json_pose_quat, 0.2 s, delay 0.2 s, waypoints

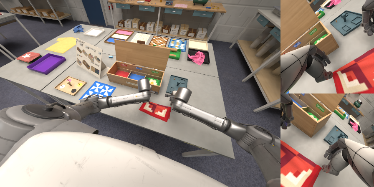R 573 -81 80, -15 -1 -99, 99 5 -15, 26, tips 15 30 134, 25 72 136, 7 72 135, -12 72 132. L 562 121 80, -15 -1 -99, -99 -5 15, 27, tips 15 -29 134, 25 -72 135, 7 -72 135, -11 -72 131. Base. Head 20 54. Camera 124 25 743, 54 20 -82, 34 -94 0
{"right": {"position": [0.573, -0.081, 0.080], "rotation": [0.050, -0.687, -0.723, 0.053], "gripper": 0.026, "thumb": [0.015, 0.030, 0.134], "index": [0.025, 0.072, 0.136], "middle": [0.007, 0.072, 0.135], "ring": [-0.012, 0.072, 0.132]}, "left": {"position": [0.562, 0.121, 0.080], "rotation": [0.054, 0.722, -0.688, -0.052], "gripper": 0.027, "thumb": [0.015, -0.029, 0.134], "index": [0.025, -0.072, 0.135], "middle": [0.007, -0.072, 0.135], "ring": [-0.011, -0.072, 0.131]}, "base": [0.000, 0.000, 0.000], "head": [0.351, 0.951]}

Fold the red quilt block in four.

{"right": {"position": [0.572, -0.081, 0.083], "thumb": [0.015, 0.029, 0.134], "index": [0.025, 0.072, 0.135]}, "left": {"position": [0.563, 0.122, 0.082], "rotation": [0.053, 0.722, -0.688, -0.051], "gripper": 0.028, "thumb": [0.015, -0.028, 0.134], "index": [0.025, -0.073, 0.135], "middle": [0.007, -0.073, 0.135], "ring": [-0.011, -0.073, 0.131]}, "base": [0.000, -0.001, 0.000], "head": [0.350, 0.947]}
